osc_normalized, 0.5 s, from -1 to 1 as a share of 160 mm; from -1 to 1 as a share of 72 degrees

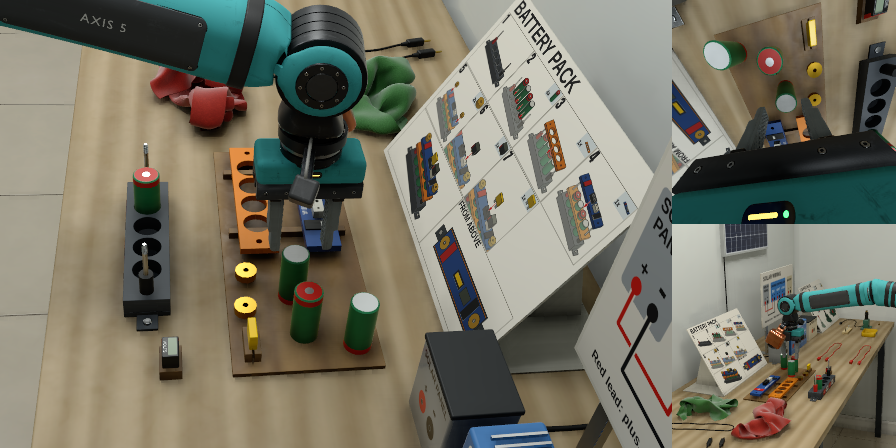R 765 -64 101, 0 0 -100, -100 -4 0, 47. Camera 648 -741 719, 17 74 -65, 99 -13 11

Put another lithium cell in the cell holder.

[-0.015, -0.003, -0.120, 0.000, 0.000, 0.000, 0.14]
